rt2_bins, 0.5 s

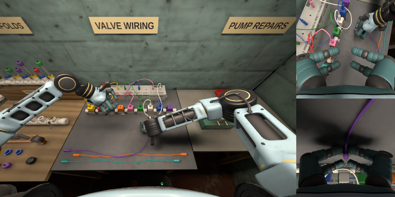R 411 -14 2, 44 3 -90, -6 100 0, 9, tips 18 -13 108, 19 12 107, -19 12 109, -19 -11 109. L 440 161 189, 15 -57 -81, -96 -26 0, 22, tips 19 19 109, 19 -19 109, -19 -19 109, -19 19 109. Base. Head 0 49. Camera 132 1 590, 66 0 -75, 0 -100 0

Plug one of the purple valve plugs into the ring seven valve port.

0 131 129 128 128 128 128 215 129 128 128 128 128 128 128 128 128 128 128 128 128 128 128 128 128 128 205 128 128 128 128 128 128 128 128 128 128 128 128 128 128 128 128 128
